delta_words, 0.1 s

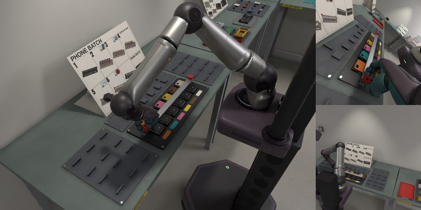R -48 693 644, 1 100 0, 60 0 80, 20, tips 15 28 124, 25 64 125, 6 63 126, -10 43 56, -22 42 51. Camera 737, 0 67 75, 100 0 0

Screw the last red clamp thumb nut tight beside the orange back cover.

R right 0 tipaway 0 open 6t500497500i500504500m500504500r500500500l500500500
